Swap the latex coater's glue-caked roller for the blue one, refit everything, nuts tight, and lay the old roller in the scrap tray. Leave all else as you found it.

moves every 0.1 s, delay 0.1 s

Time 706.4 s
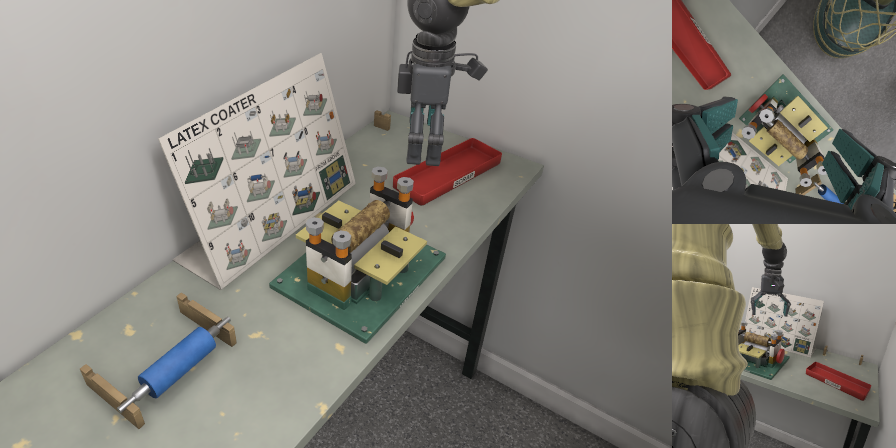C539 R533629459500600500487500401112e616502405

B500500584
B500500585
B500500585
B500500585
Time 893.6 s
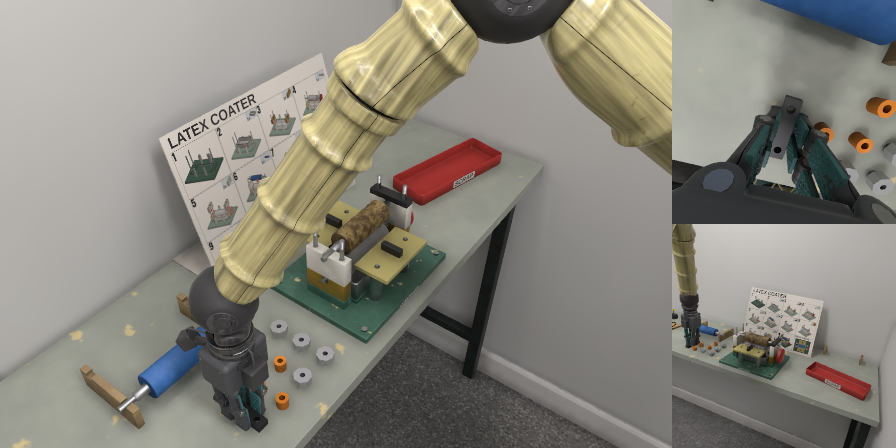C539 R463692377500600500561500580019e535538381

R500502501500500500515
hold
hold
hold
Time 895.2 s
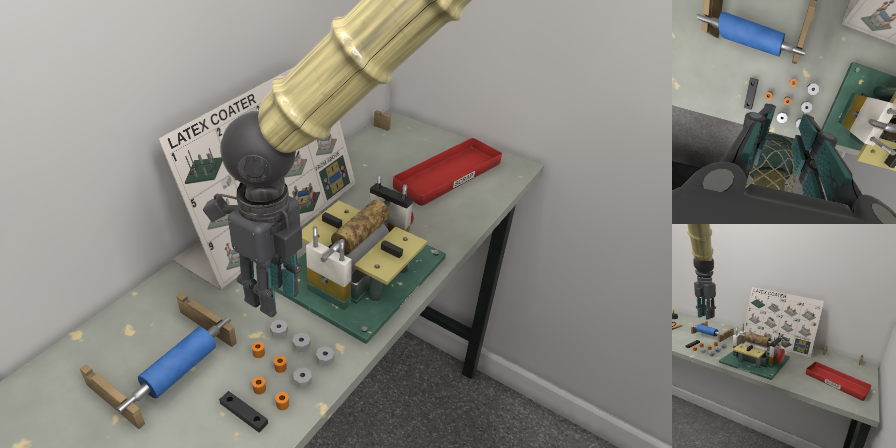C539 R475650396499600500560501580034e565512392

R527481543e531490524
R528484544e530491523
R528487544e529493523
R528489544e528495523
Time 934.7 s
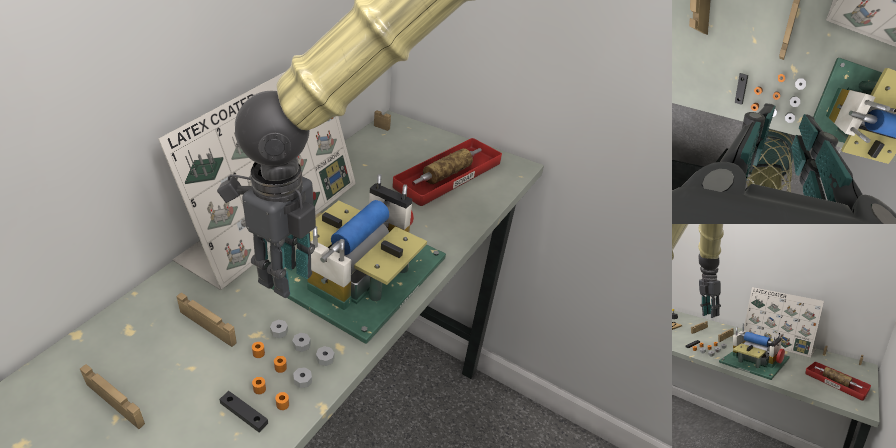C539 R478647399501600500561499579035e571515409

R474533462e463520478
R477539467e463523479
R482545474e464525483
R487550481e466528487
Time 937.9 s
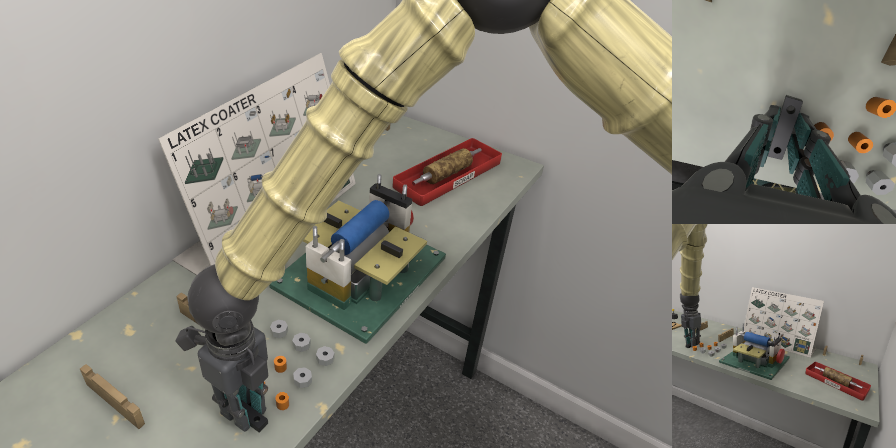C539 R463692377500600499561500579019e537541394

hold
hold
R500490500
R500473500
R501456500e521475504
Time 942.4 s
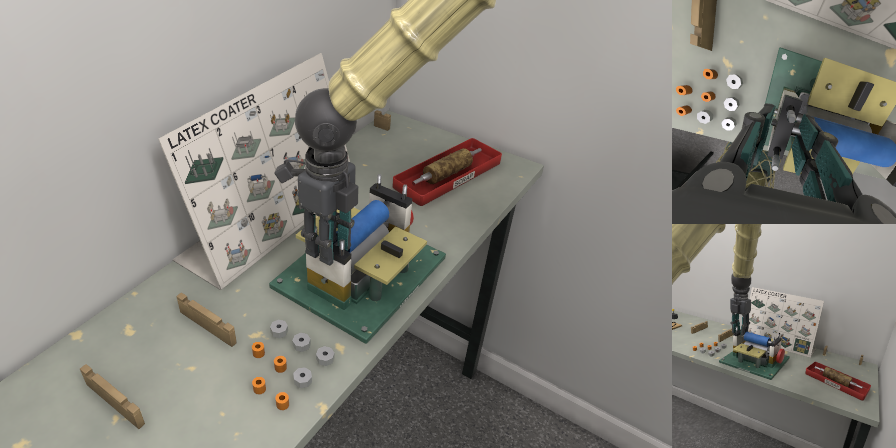C539 R494662435501600500561500579035e583521431

R495463490
R487476478
R480489467
R476497459e478499479
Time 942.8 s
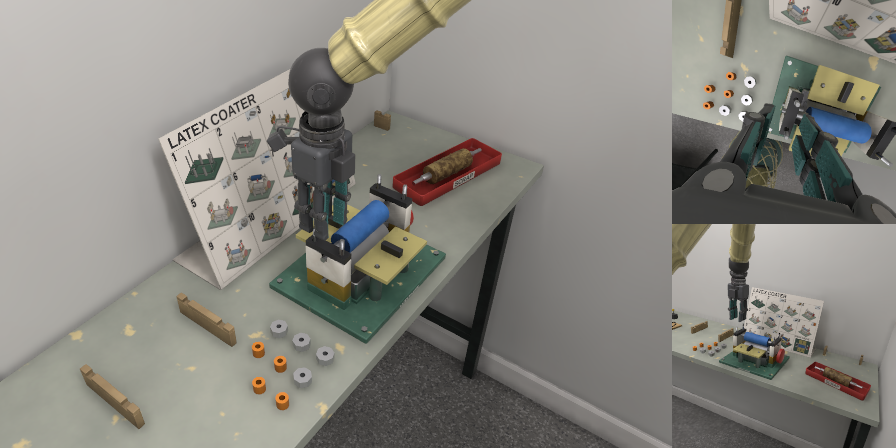C539 R491645430500600500561500579035e588515427

R475499456
R475500455
R475502455
R475507455
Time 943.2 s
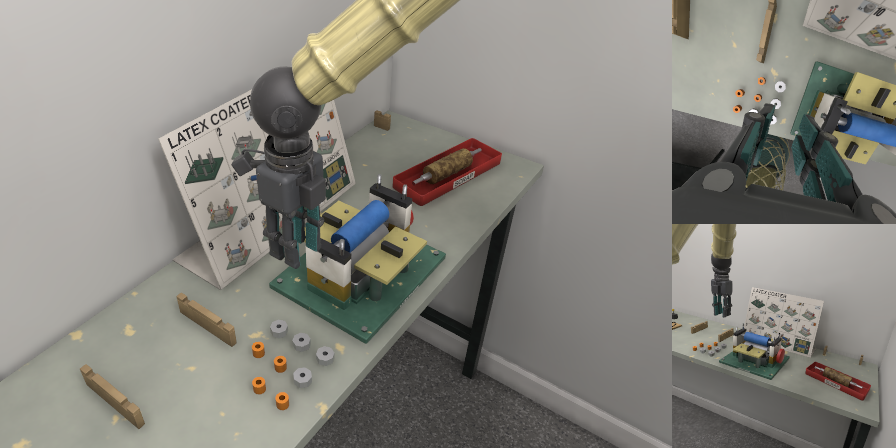C539 R481644412500600500561499579035e577515416

R475514457e471509480
R478524463e469514484
R482534470
R489543480
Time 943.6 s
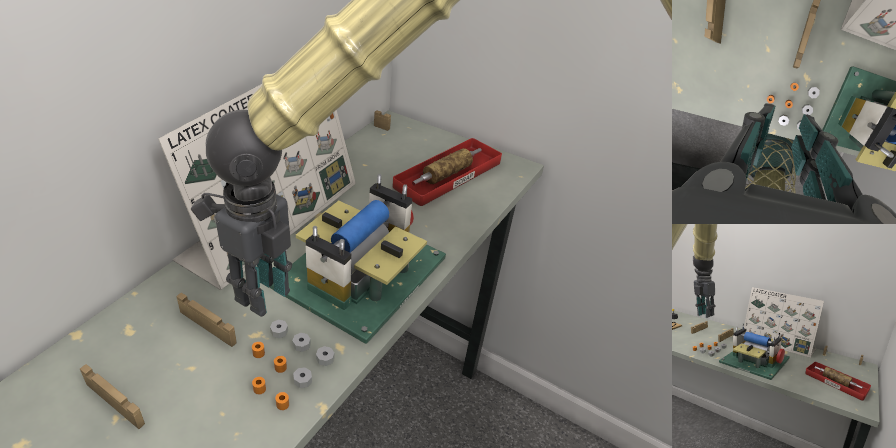C539 R470650394501600501561499579035e564518406

R495548490
R499550497
R500548500
R500538501e483520503
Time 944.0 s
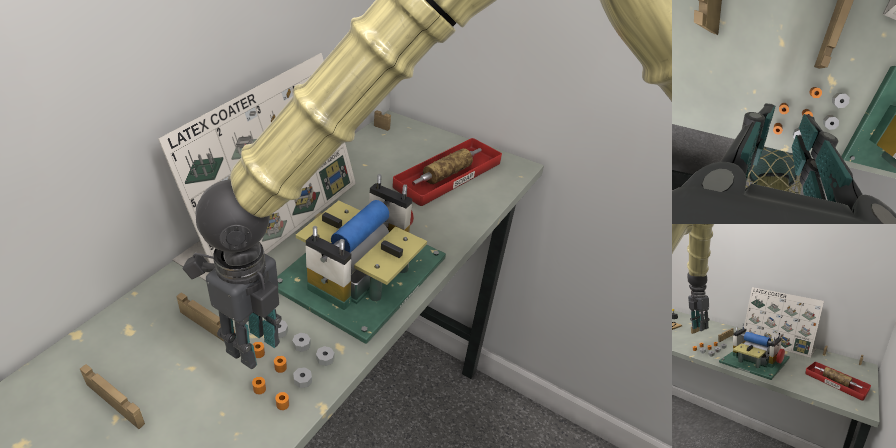C539 R467670388501600500561499579035e551528402

R500526500
R501513500
R501503501
hold
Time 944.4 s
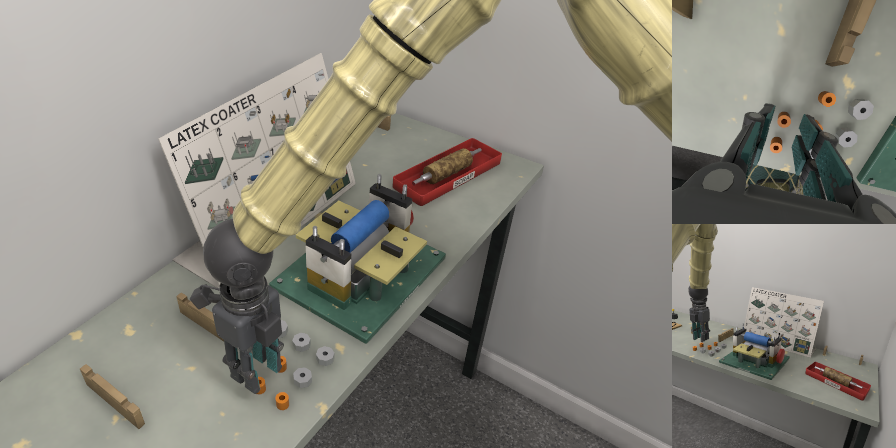C539 R467682388501600500561500579035e545534402

hold
hold
hold
R500500499
hold
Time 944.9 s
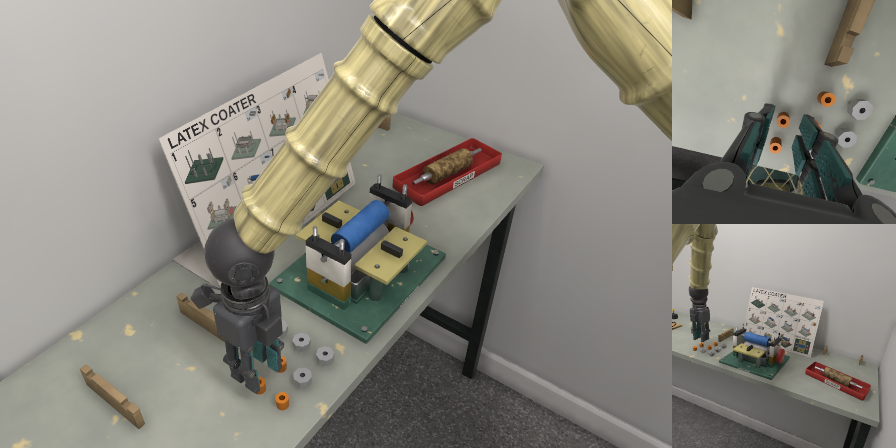C539 R467682388500600500561500579035e545534402

R500500499
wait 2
R500511499500500500503
R500521499
R500523500500500500497
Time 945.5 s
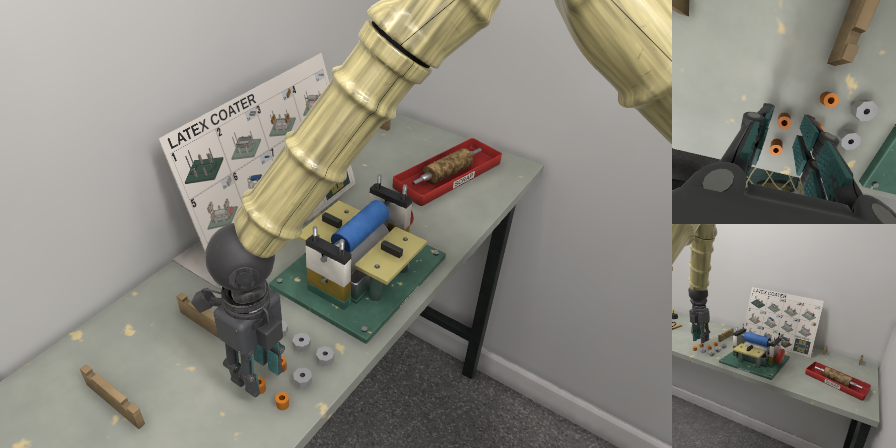C539 R467686388500600500561500579038e544535402

R500516500
R501508500
hold
R500500500
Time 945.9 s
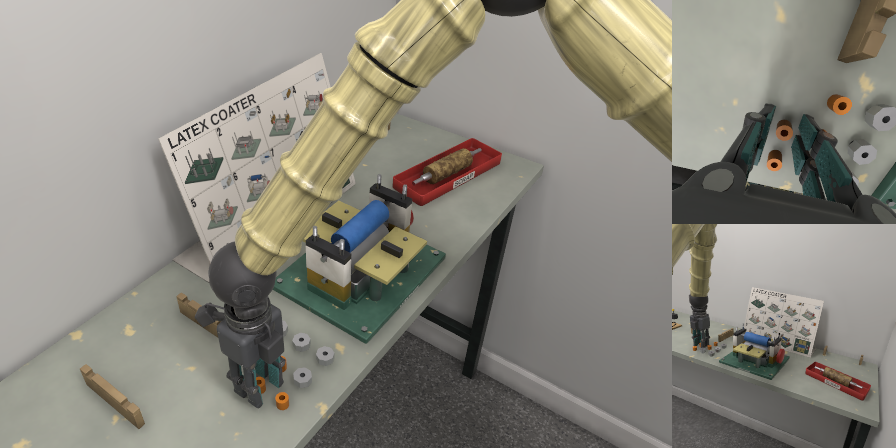C539 R467692388500600500561500579034e541539401

R500500499
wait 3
R500500500500500500466
hold
hold
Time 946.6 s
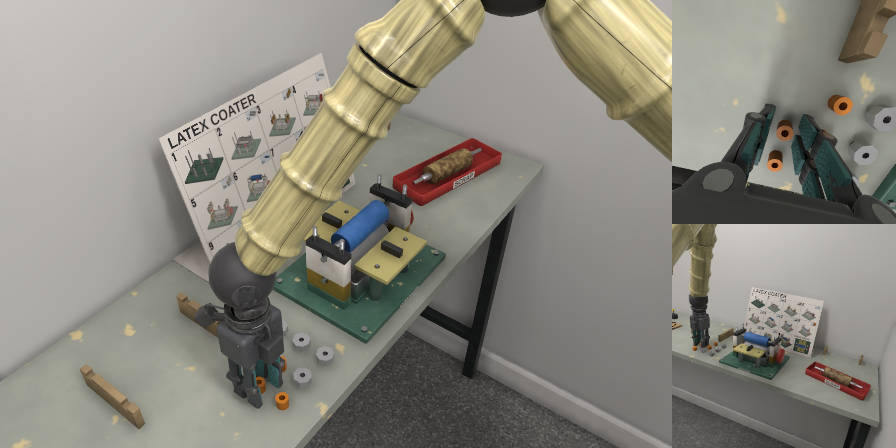C539 R467692388500600500561500579028e540539401

hold
hold
hold
R501490500
R501473501
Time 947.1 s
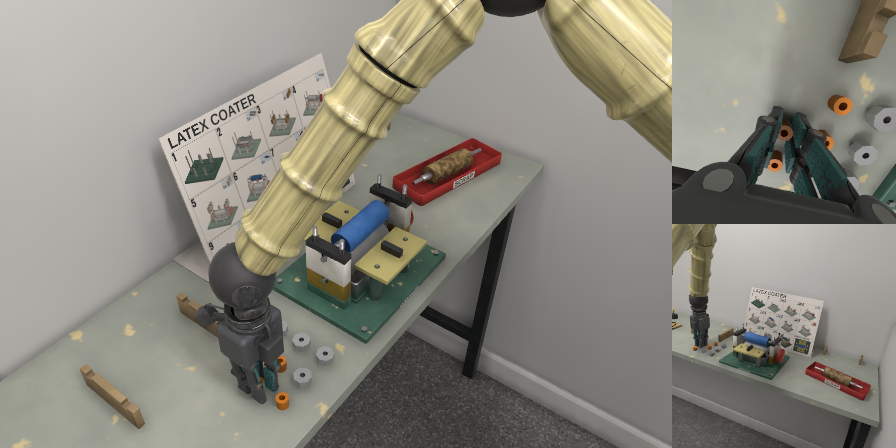C539 R467692388500600500561500579015e540539401

R502458502e522477507
R504450505
R507448509
R511448513
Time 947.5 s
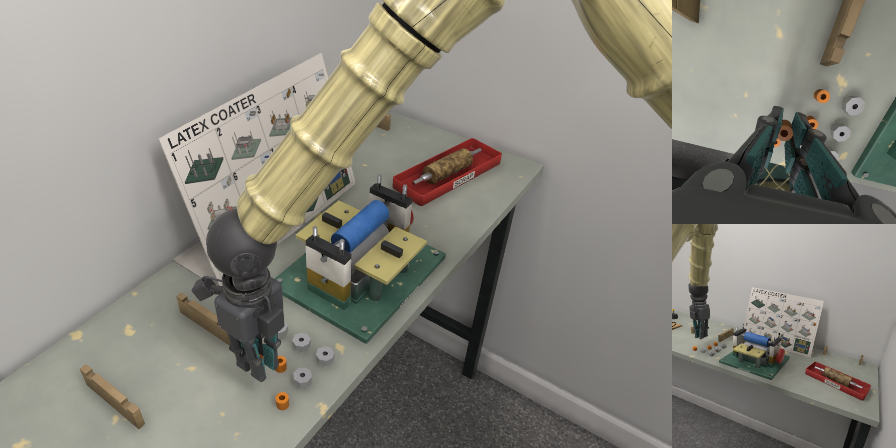C539 R468676389500600500561500579014e549530403

R515451519
R519454525e539478520
R522460530
R526465534
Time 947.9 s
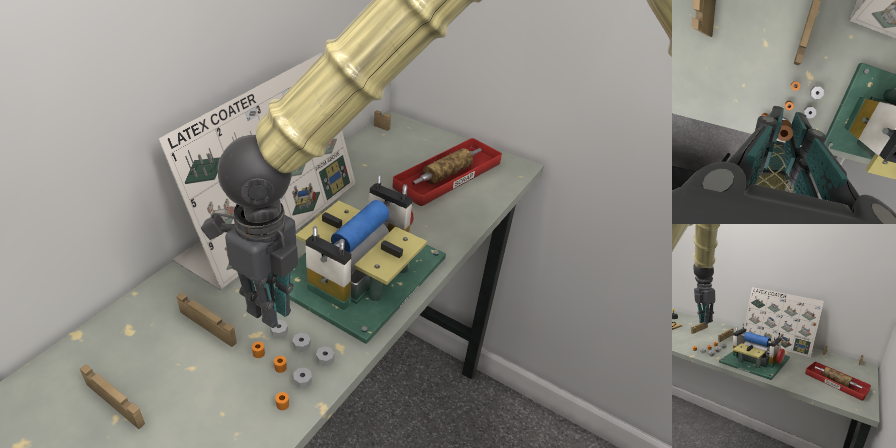C539 R473657395499600500561500579014e565518408

R529470537
R531475539
R531480541e540493524
R532484543
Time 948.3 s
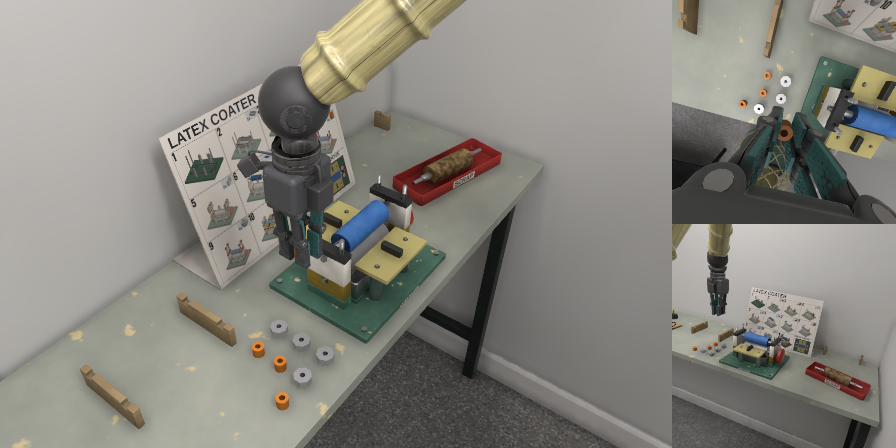C539 R486641413499600500561501579014e583512417

R533487544500500499500
R533489543
R534493543e536501522
R534495545e536503522
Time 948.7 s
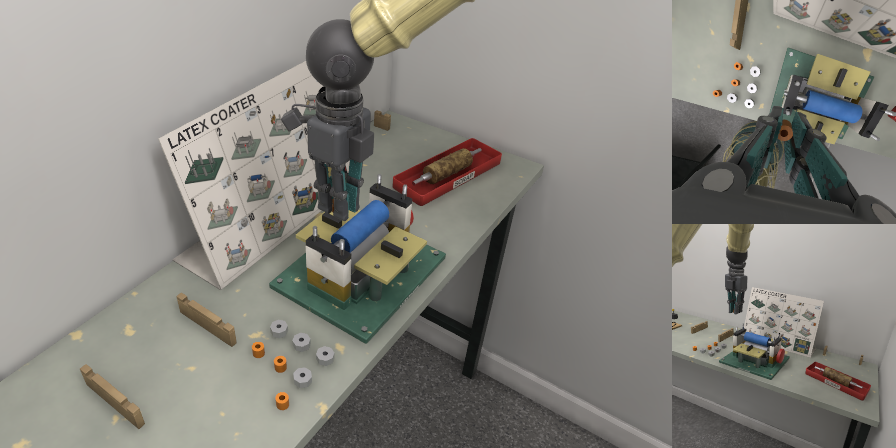C539 R500635431499600499561501579014e600510427

R534497546e535504520
R534499545e534505519
R534502543e532507518
R534505543e530508517
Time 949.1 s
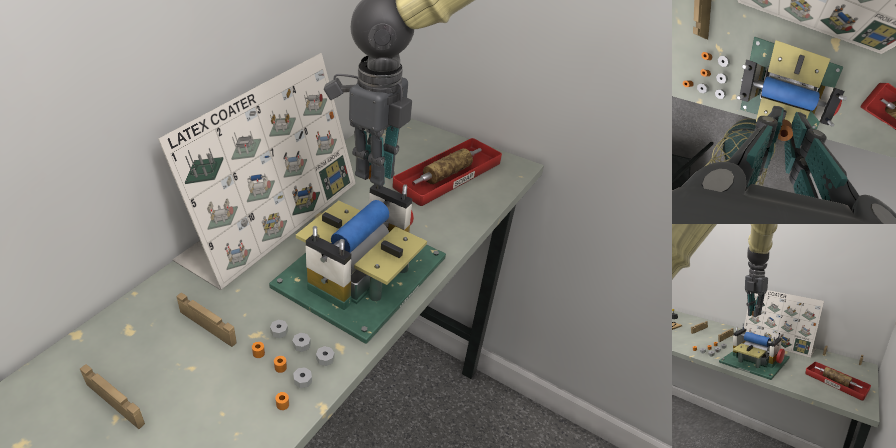C539 R513633448499600499561501579014e617512437

R529515538e521510517
R521530529e506513516
R513538517e494513513
R505535507e489510509
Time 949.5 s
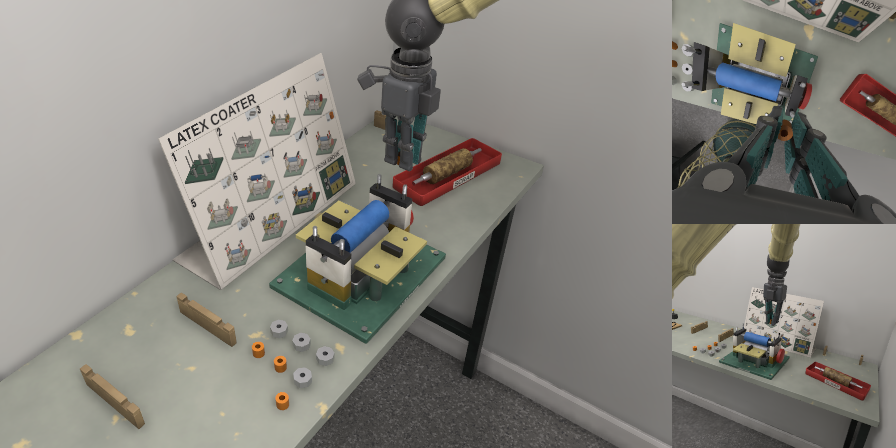C539 R527640466500600499561501579015e626517445

R502525501e488507506
R501516499
R500509499
hold
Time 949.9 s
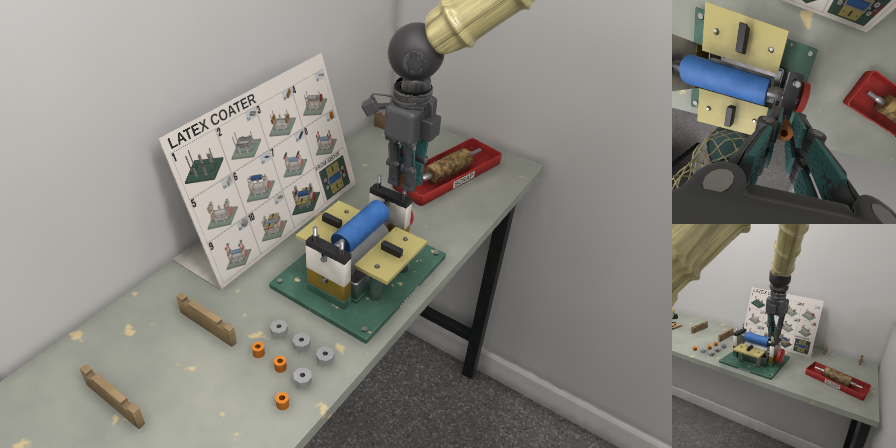C539 R528651468500600500561500579015e622520448

R499500499
hold
hold
R499508499
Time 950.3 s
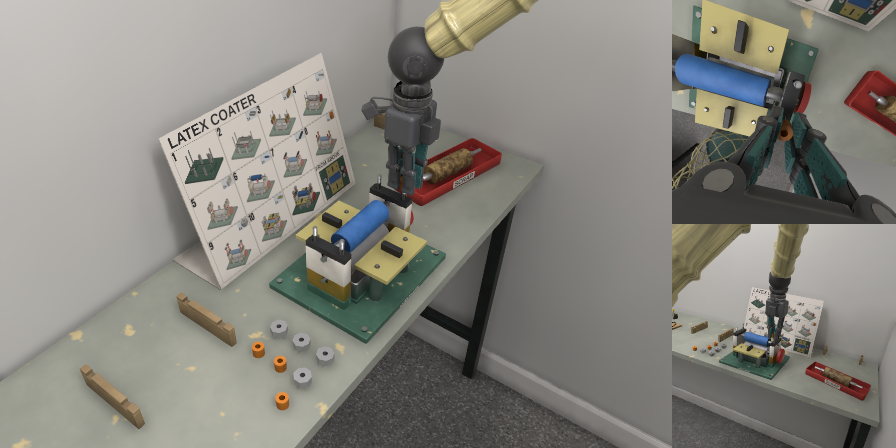C539 R528652468500600500561500579015e621521448

R499516500
R499517500
R499512500
R499506499
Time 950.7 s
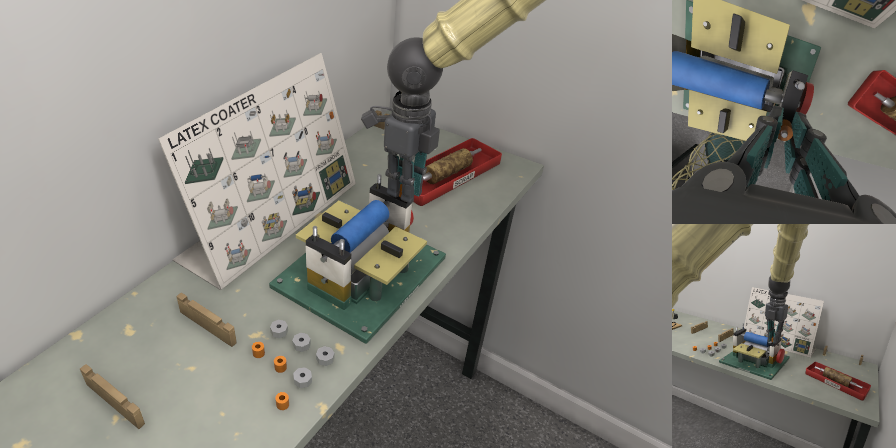C539 R528657468500600500561500579015e618522449

hold
hold
R499500500500500500520
hold
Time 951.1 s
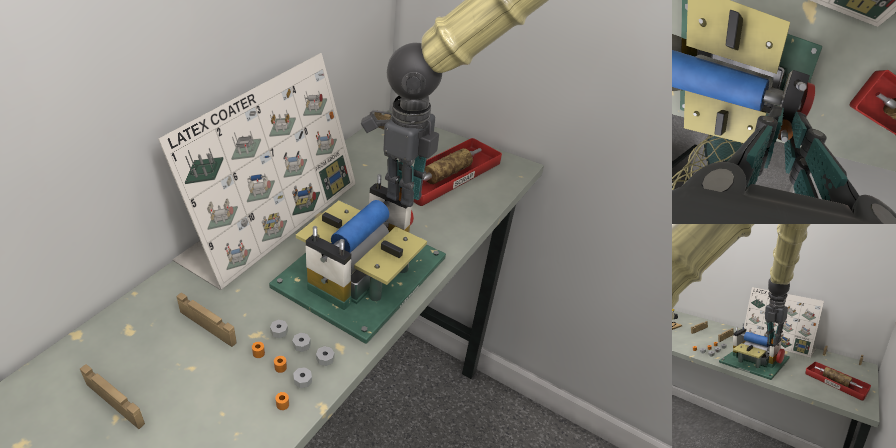C539 R528659468500600500561500579014e617522449

hold
R501500499
R502496499
R501480499e513495498
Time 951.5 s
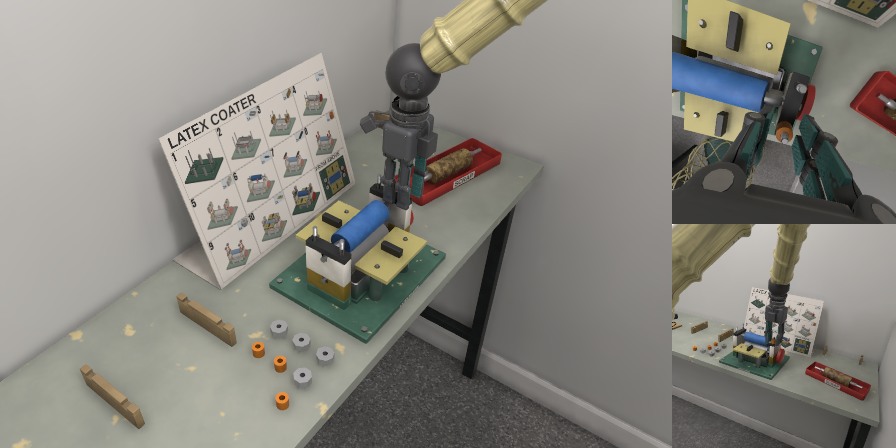C539 R528659468500600500561500579035e617523449

R499464497e519490493
R493459488e513486487
R486464477
R478478464
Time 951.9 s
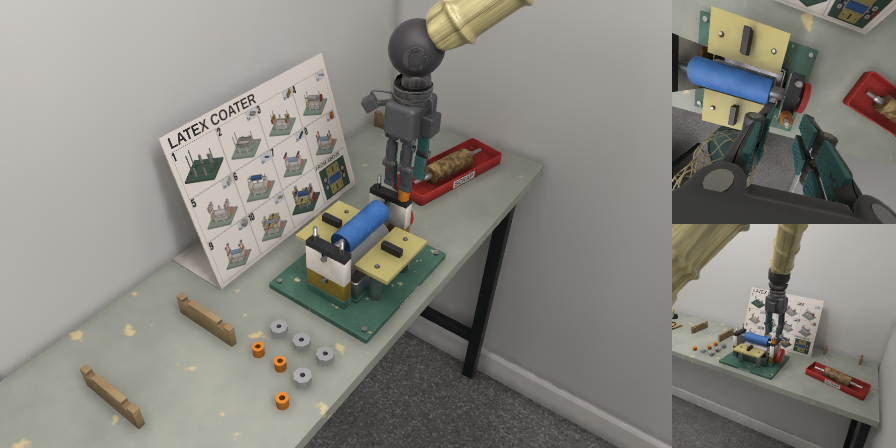C539 R527647466500600500561500579035e623519446

R473491455
R471498452e471491482
R472500451e470494483
R472502452e469494481
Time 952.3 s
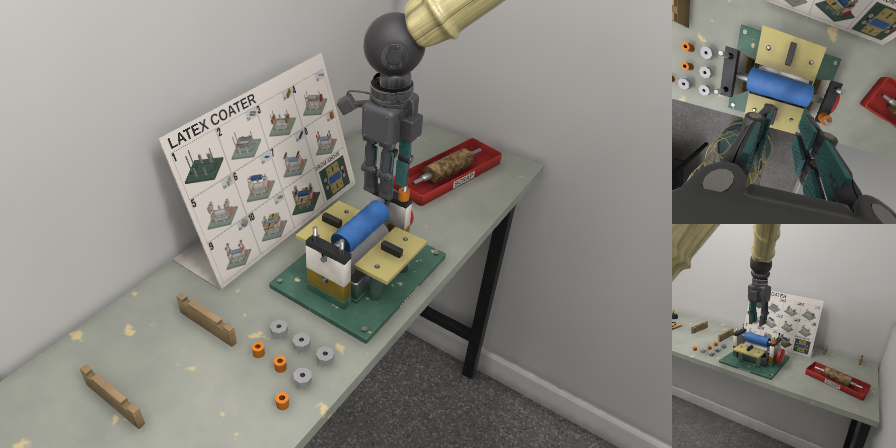C539 R516641448501600500561499579035e613513437

R471504451e467496479
R470505451
R471507451
R471509452
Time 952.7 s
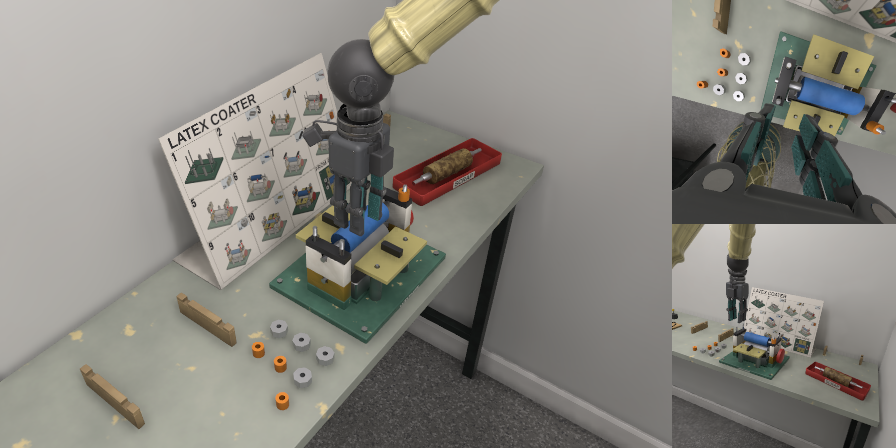C539 R504642427501600501561499579035e599510427

R472511452e466503478
R472514453e465506480
R473518454e463508478
R474523456
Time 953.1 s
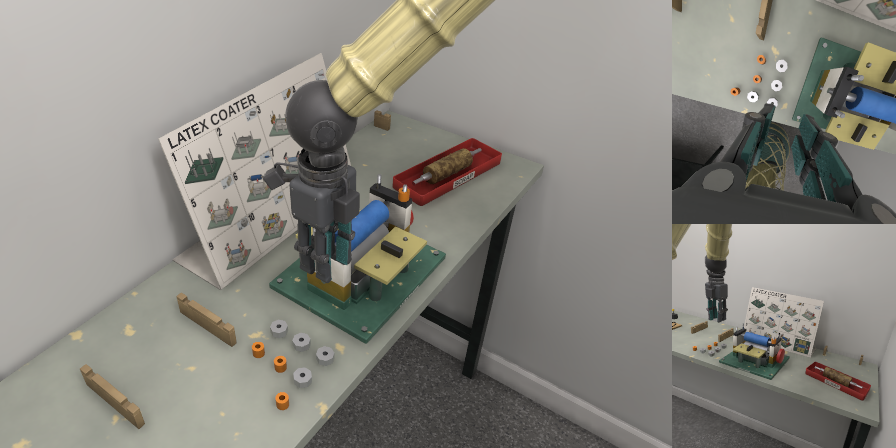C539 R492647407501600500561499579035e583511416

R475528459
R478535463
R481541468
R485547476e462525486
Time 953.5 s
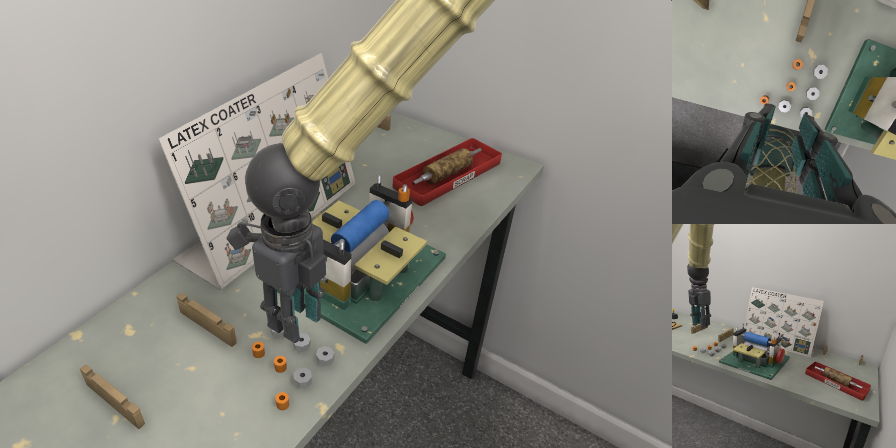C539 R482659389501600500561499579035e565517404

R490549484e466527491
R494542492
R498530497
R500515499
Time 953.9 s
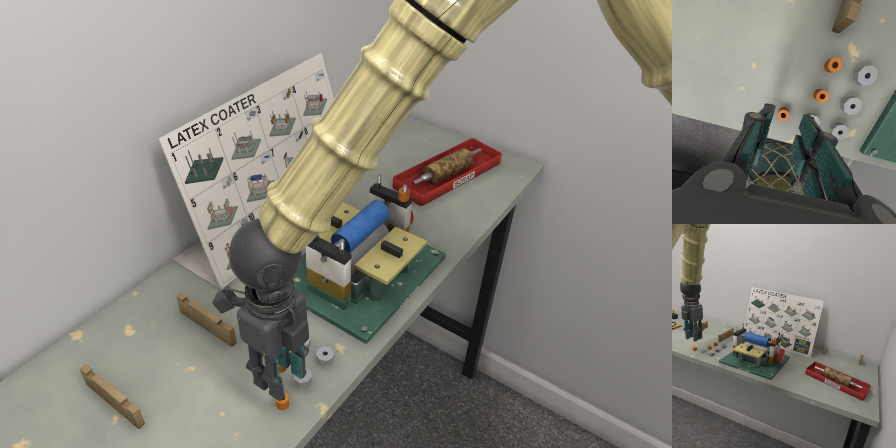C539 R477679381501600500561499579035e550527399

R501505500
hold
hold
hold
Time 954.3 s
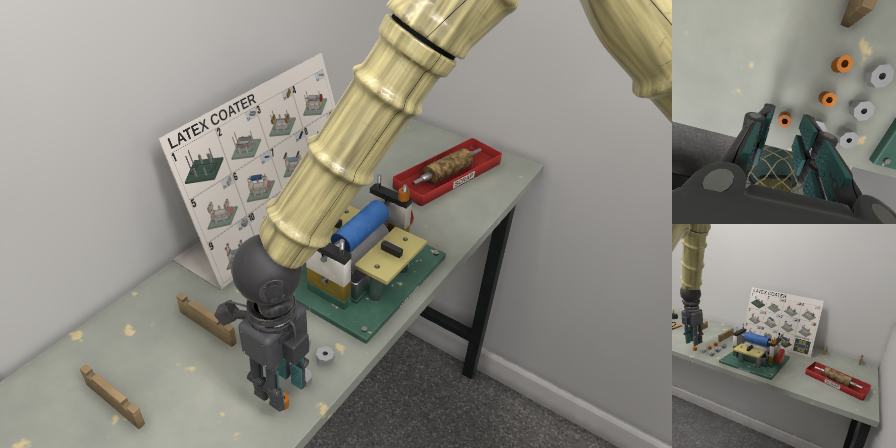C539 R477683381501600500561500579035e548529398

hold
R500511501
R500521501
R500523500
R500517500
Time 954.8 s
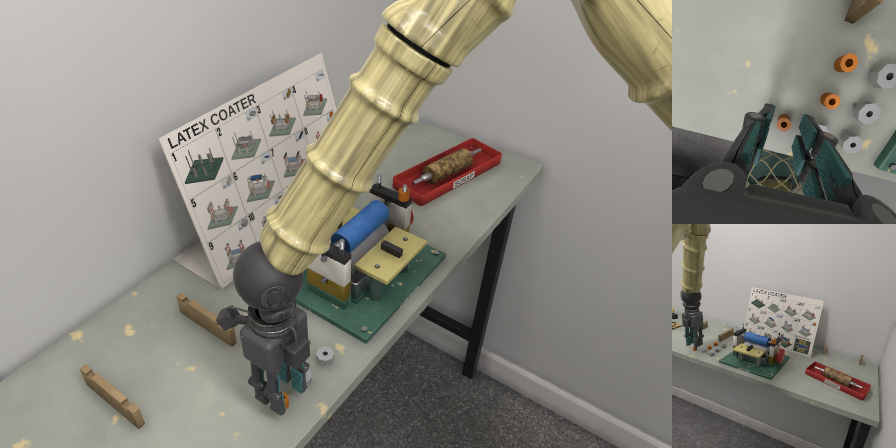C539 R477687381501600500561500579035e545532398

R501508500
hold
R500500499
hold
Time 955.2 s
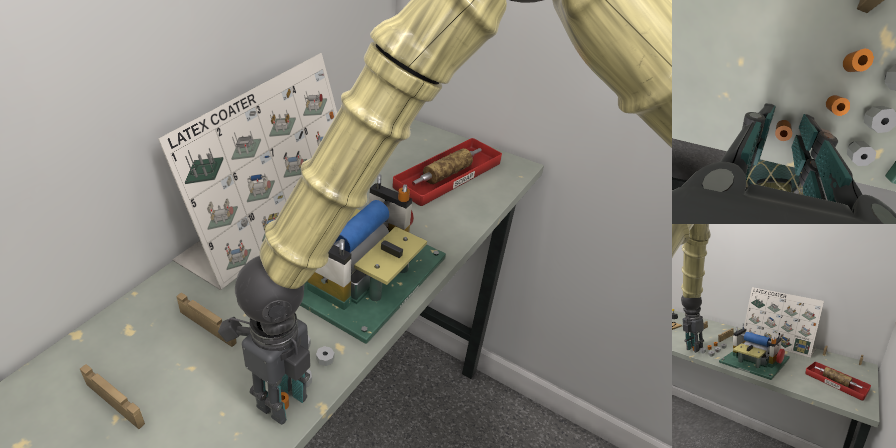C539 R477692381501600500561500579035e543535397

R500500499500500500465
hold
hold
hold
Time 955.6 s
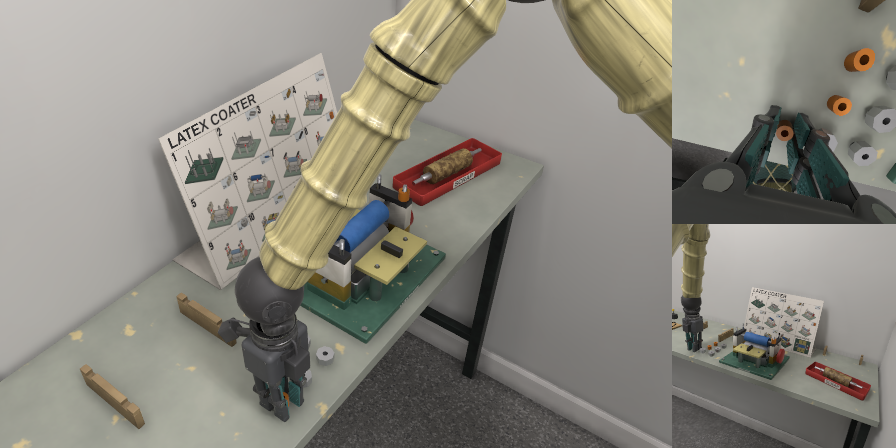C539 R477692381501600500561500579015e543535397

R500497500
R500482501
R501465502e521479507
R503452504e529473511
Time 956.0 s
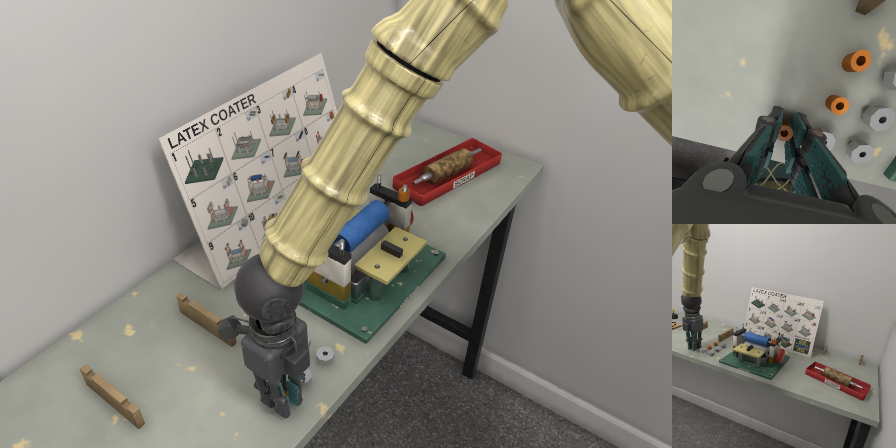C539 R477689381500600500561500579015e544533397

R504447508e533472512
R505446514e536473514
R508449520e538476517
R512453527e539479520
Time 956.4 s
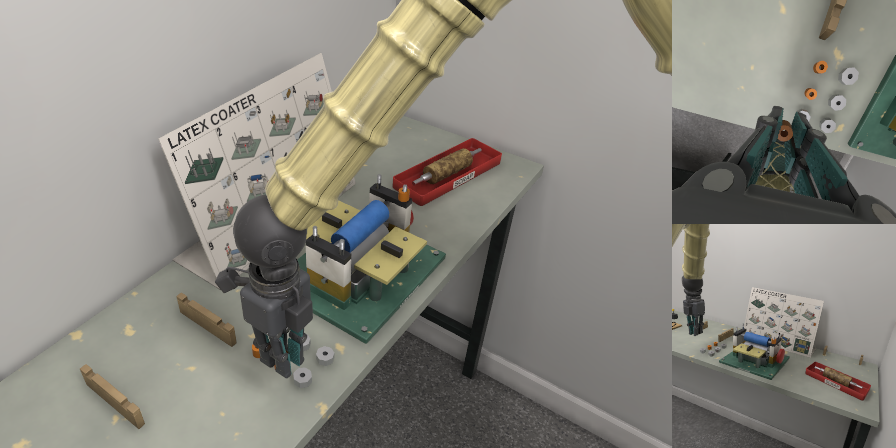C539 R478667385500600500561500579015e558521402

R514457534e539482522
R516463539e538486524
R518468542e537490525
R519474545e536493525
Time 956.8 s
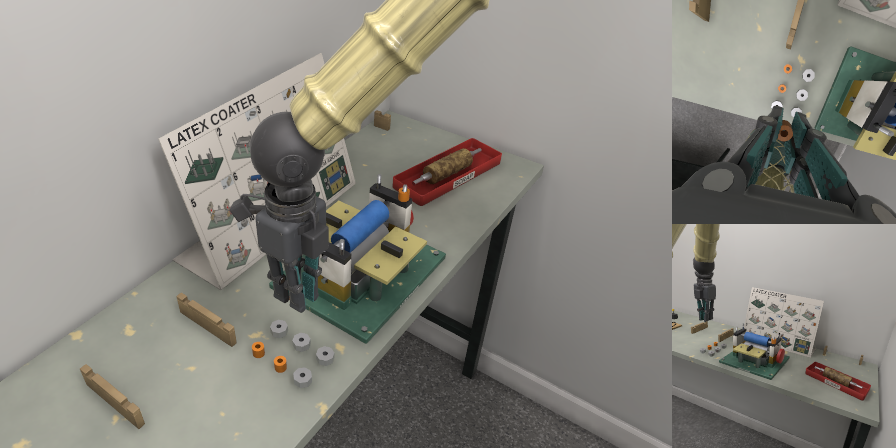C539 R484648399500600500561500579015e575513411

R520478548e535495525
R521482549e533498525
R521485550e532500524
R521489551e530503523
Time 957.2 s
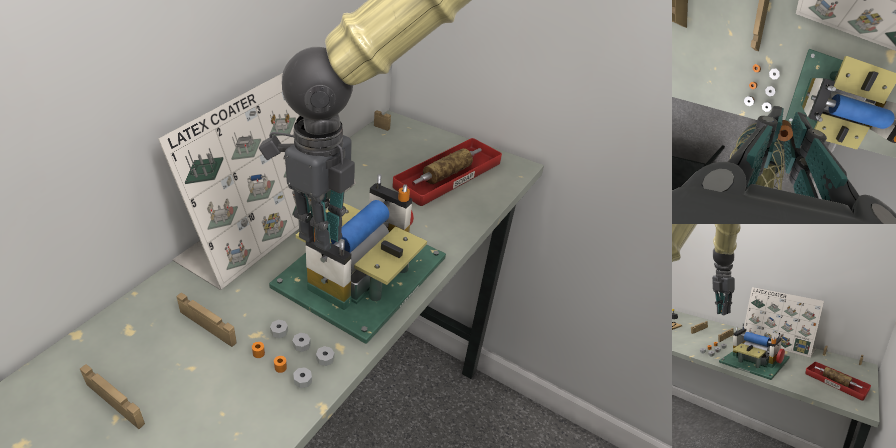C539 R493638419500600499561501579014e591511423

R522491552e529505523
R522494552e528506523
R522496552e526507522
R522498552e524508521
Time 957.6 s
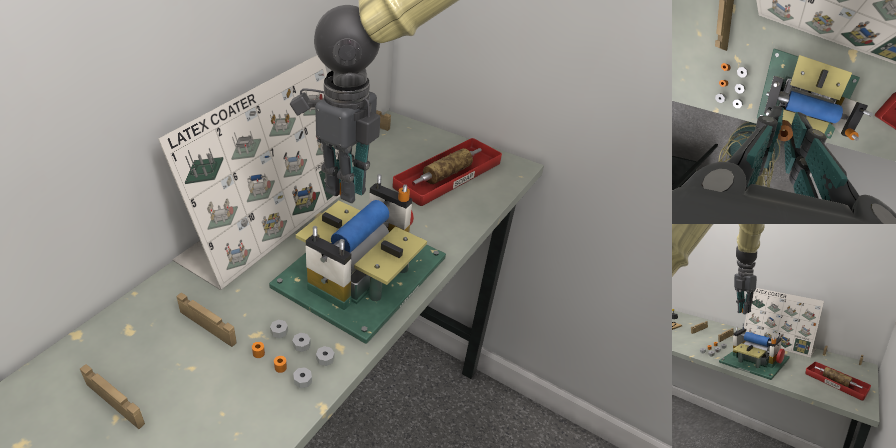C539 R502634441500600499561501579014e605513434

R522499552e523510520
R521502552e521512520
R521507549e517513520
R516521540e508515518
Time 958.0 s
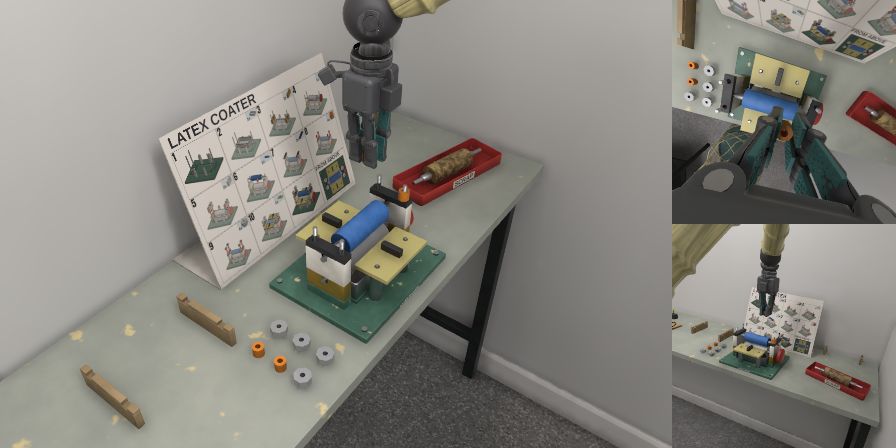C539 R511633461500600499561501579014e615518443

R511535528e498516517
R506538515e491514512
R502531504e490510507
R501521499
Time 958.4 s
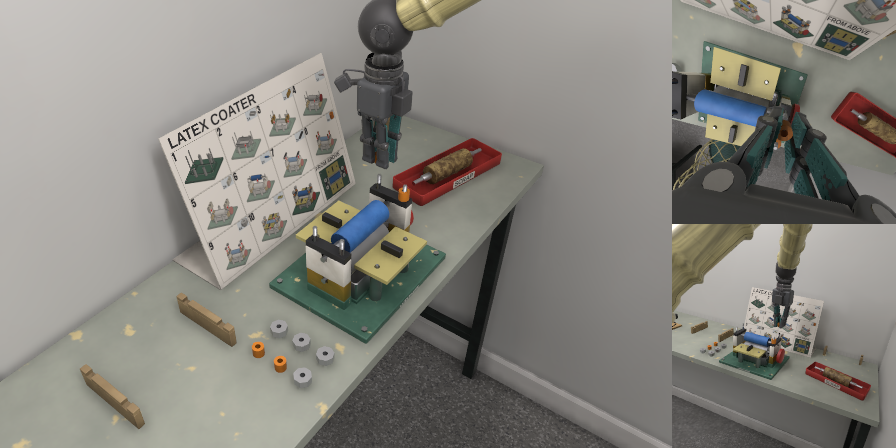C539 R517644476500600499561500579014e616525451

R500512499
R500505499
hold
R499500499
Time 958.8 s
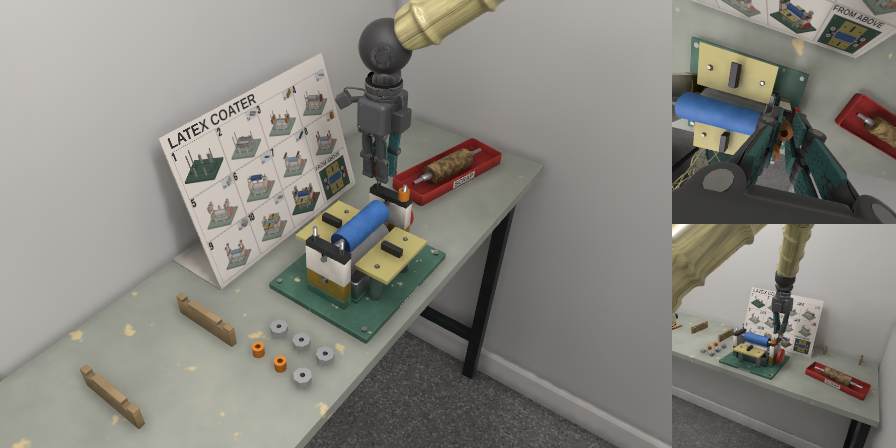C539 R517652477500600500561500579014e613527452

hold
R500501499
R500508499
R500515499
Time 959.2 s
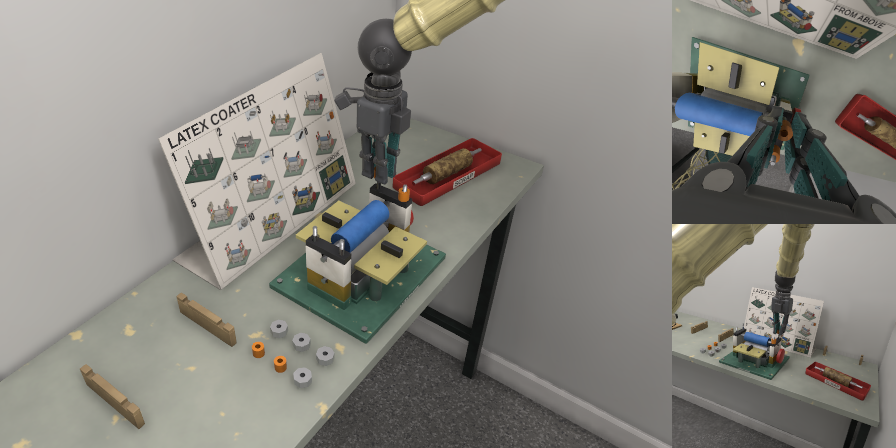C539 R517653476500600500561500579014e613527452

R500516500
R500511500
R499505499
hold
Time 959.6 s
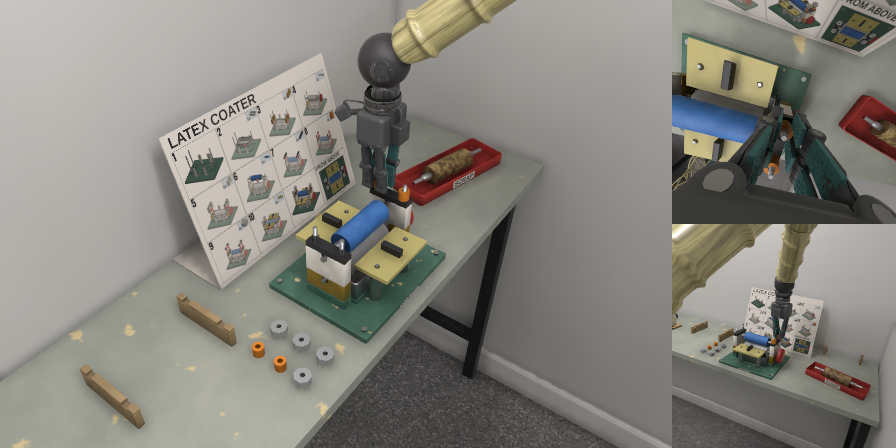C539 R517659477500600500561500579014e610529453

R500501500
R500501499
R500501499500500500520
hold
R500501500
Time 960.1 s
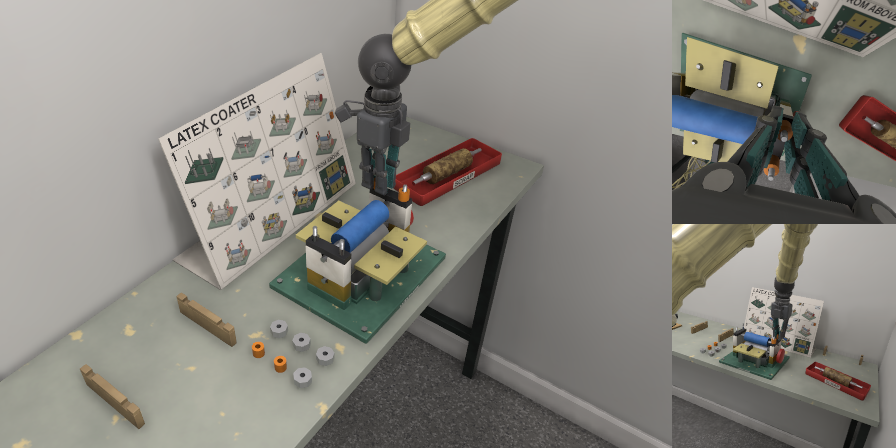C539 R517659476500600500561500579021e610528453

hold
R500496499
R500480498e510494498
R498463496e515488494
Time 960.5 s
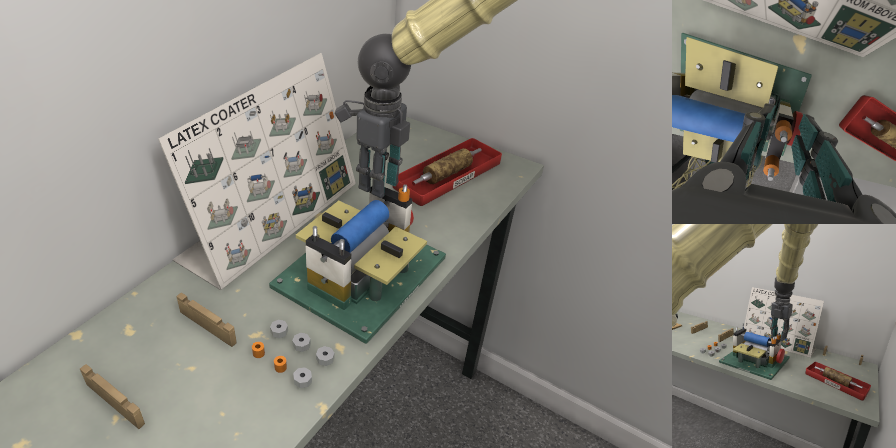C539 R517658477500600500561500579035e610528453

R492457488
R484463477
R474478466
R469492458e474492482
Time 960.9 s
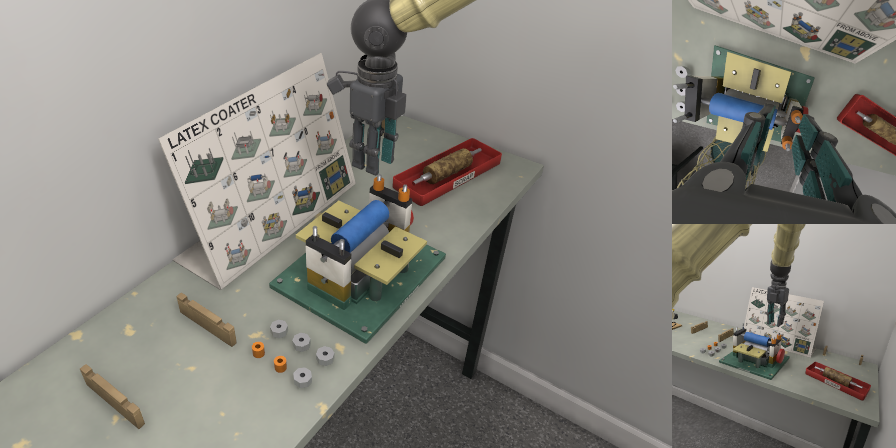C539 R512641470500600500561500579035e613522448

R467500455e469496483
R467502455e468496482
R467504454
R467505454
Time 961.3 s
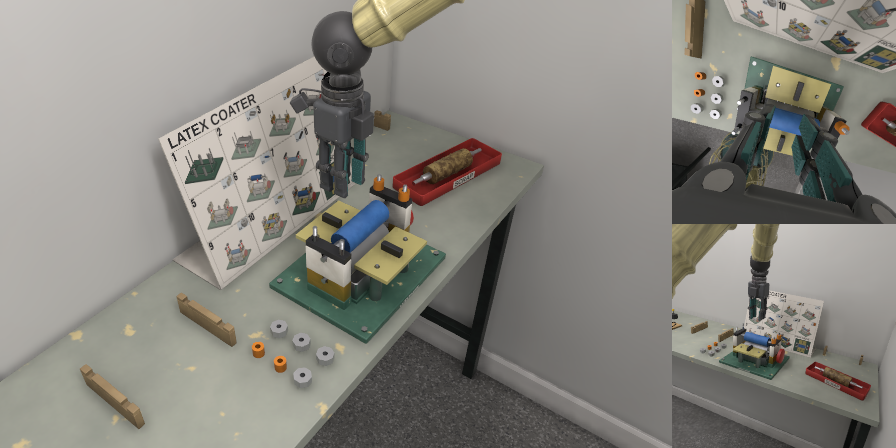C539 R500641453501600500561499579035e600519439

R466507454
R467510455e465504481
R468514456
R469519458
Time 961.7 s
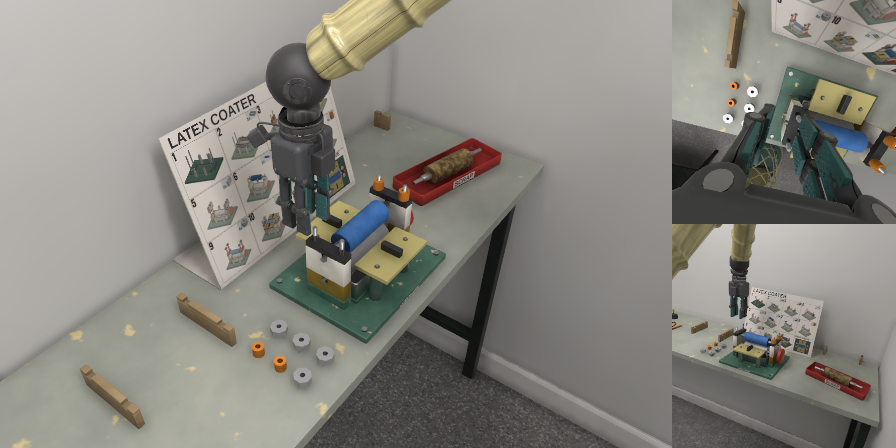C539 R485644433501600500561499579035e584519429

R470524459
R472529461e463515482
R476536467e464519486
R480542473e465522487
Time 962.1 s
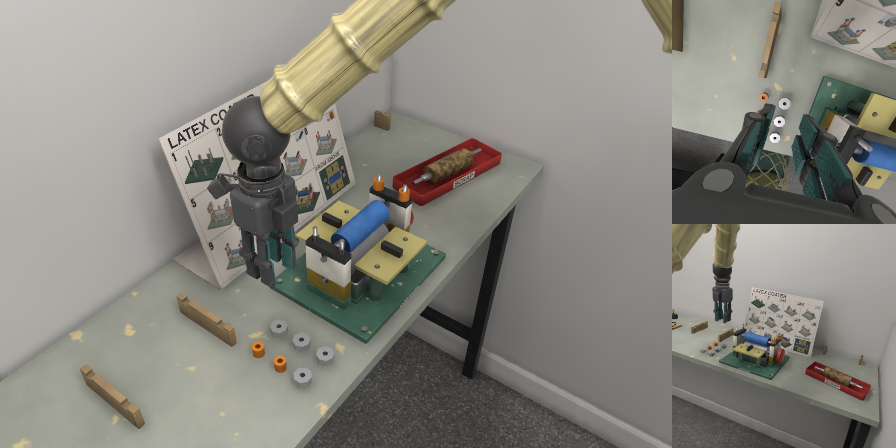C539 R473655415501600500561499579035e567523420

R485547480e467524490
R490549486e470526493
R495542493e478522497
R498531498
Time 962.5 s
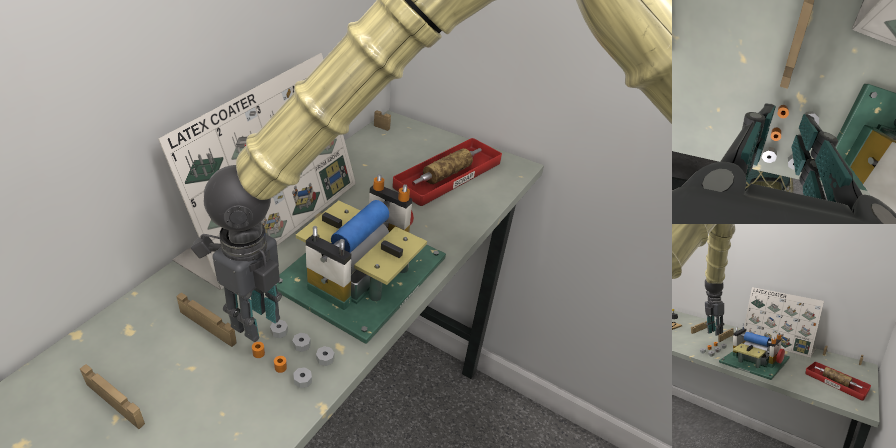C539 R466674406501600500561499579035e552534415

R500515501
hold
hold
hold
